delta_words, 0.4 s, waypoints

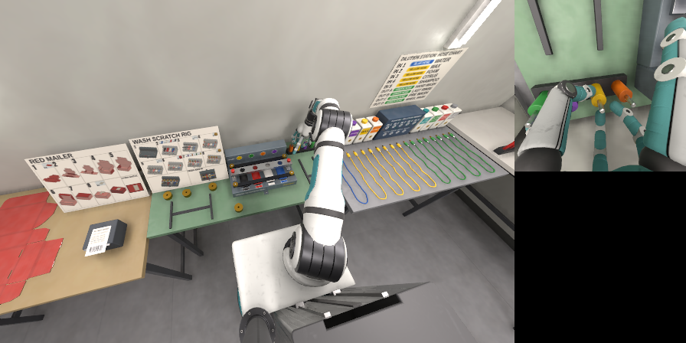R 261 766 761, -18 98 -5, -70 -10 70, 34, tips 0 -25 147, 113 -37 129, 14 20 147, -15 20 147, -109 -35 132. Base. Head -14 54. Camera 837, 0 81 58, 100 0 0

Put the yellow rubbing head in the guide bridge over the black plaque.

R left 1 down 13 near 1 open 1t500500500i501499499m500500500r500500500l496499496 B500500500
